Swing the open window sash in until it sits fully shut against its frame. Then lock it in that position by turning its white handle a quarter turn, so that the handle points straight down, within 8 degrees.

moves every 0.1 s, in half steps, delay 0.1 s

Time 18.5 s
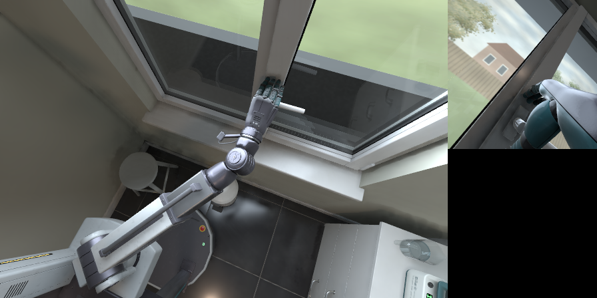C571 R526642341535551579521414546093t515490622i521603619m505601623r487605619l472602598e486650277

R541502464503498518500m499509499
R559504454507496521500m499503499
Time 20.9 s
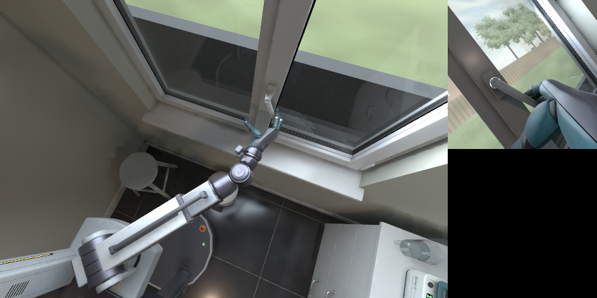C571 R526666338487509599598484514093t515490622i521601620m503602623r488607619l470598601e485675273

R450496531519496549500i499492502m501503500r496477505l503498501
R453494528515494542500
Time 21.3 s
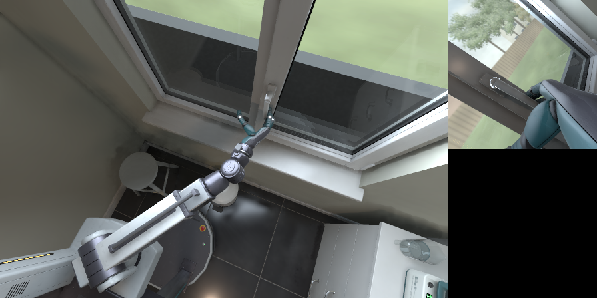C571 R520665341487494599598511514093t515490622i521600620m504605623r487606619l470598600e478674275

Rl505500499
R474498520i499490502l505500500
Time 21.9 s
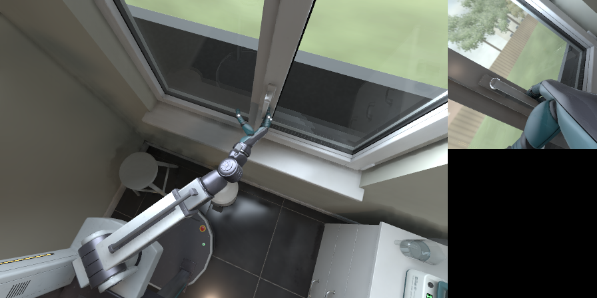C571 R519664341487490599598516514093t515490622i521601620m504605623r487609618l472602598e476673276

R511500513r497471506
R527500508502496507500
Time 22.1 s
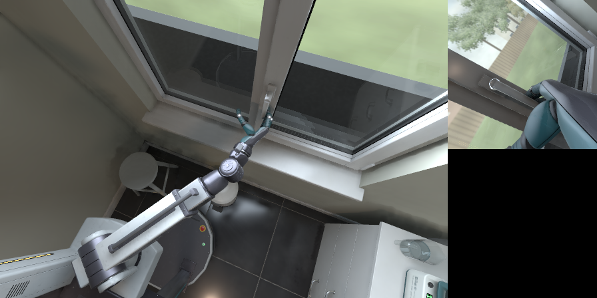C571 R520664341487490599598517515093t515490622i521596620m504605623r487604620l474600599e477673276

R537500496l500501500
R533498472499498496500i500507499r499486502l499502499
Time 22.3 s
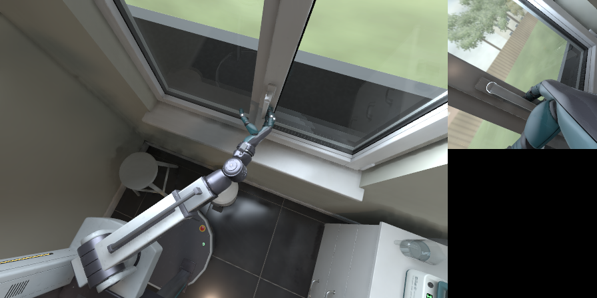C571 R523664341486490598597518516093t515490622i521590622m504605623r485590623l474599600e480673276

R526496445494498484500i500511498r498497501l498502499
R509492424490500476500i501512498r498513498
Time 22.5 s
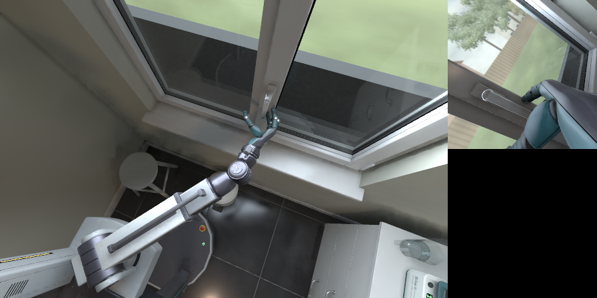C571 R526664337485491598598515516093t515490622i521594621m504605623r485581624l473600599e484673274

R494490411490500476500r502520496
R480490409491500479500r503519496
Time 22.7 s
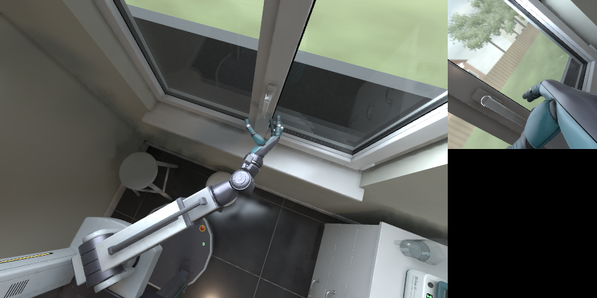C571 R527663329485496599599507516093t515490622i521602620m504605623r483588624l471601599e486672267

R473490413491500481500r503511497
R470492429492498483500r502506498
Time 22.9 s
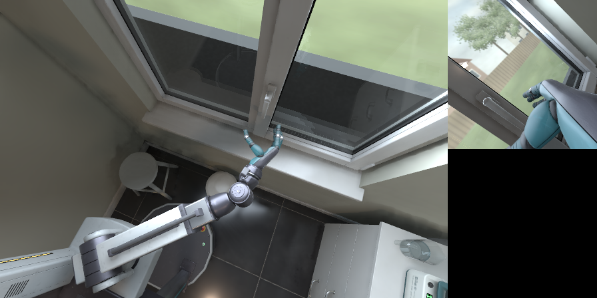C571 R525662319485500599599500515093t515490622i522603619m504605623r486601621l471601599e483672259

R476494445495498488500r501503499
R487496471498498493500
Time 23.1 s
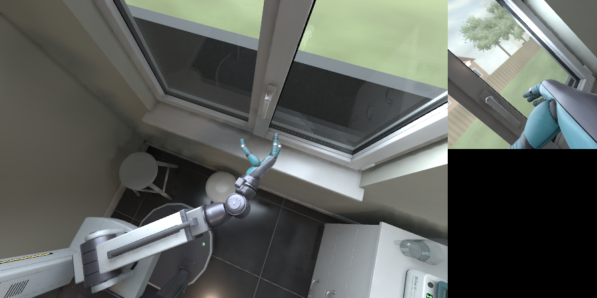C571 R522661311485504599599495516093t515490622i522603619m504605623r487604620l472601599e480671252

hold
hold
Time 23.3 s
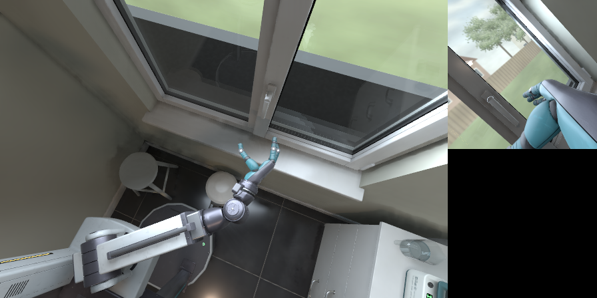C571 R521661309484505599598493516093t515490622i522603619m504605623r487606620l472601599e479671248

R501502504500500500500
R499502502
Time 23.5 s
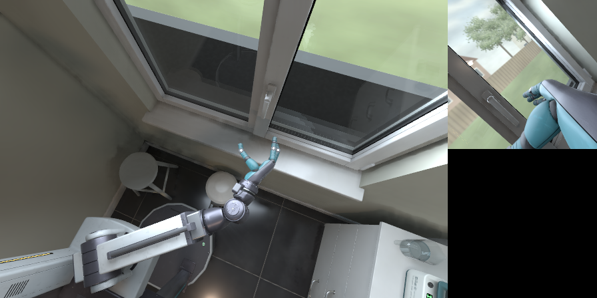C571 R521661309484505599598493516093t515490622i522603619m504605623r487606620l472601599e479671248

hold
hold
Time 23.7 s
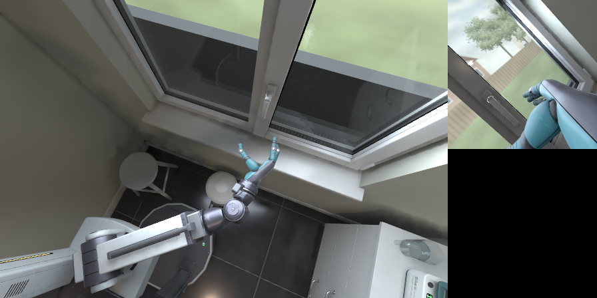C571 R521661309484505599598493516093t515490622i522603619m504605623r487606620l472601599e479671248

hold
hold
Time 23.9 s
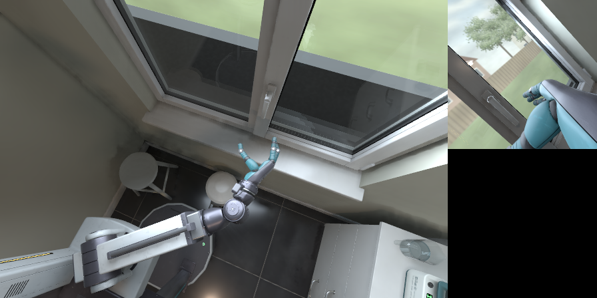C571 R521661309484505599598493516093t515490622i522603619m504605623r487606620l472601599e479671248

hold
hold
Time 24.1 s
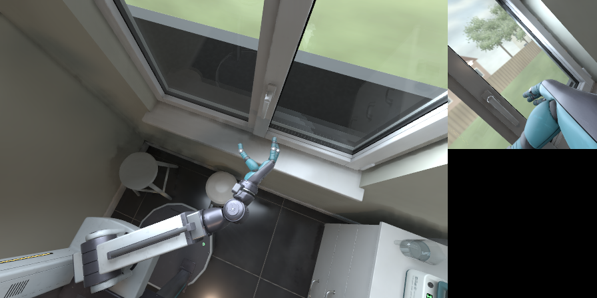C571 R521661309484504599598493516093t515490622i522603619m504605623r487606620l472601599e479671248

done
